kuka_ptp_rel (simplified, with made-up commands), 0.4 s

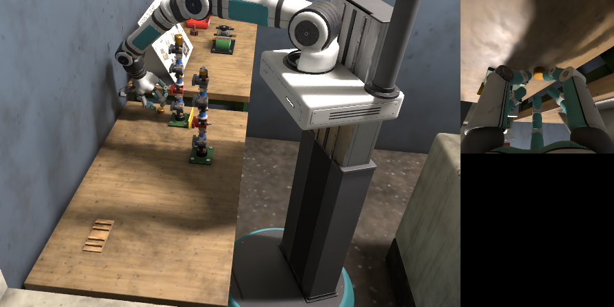R joints 46 84 50 -25 61 100, 429 -515 59, -41 -12 -91, -57 -74 35, 42, tips 0 -29 146, 28 -9 147, 17 23 147, -18 24 147, -28 -9 146. Torso joints 852. Base. Camera 618 1004 937, -26 -76 -60, -96 28 6

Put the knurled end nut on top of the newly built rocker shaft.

PTP_REL {A1 1.12, A2 4.10, A3 -4.02, A4 -0.40, A5 -0.43, A6 -0.78}
GRIP(42.5)
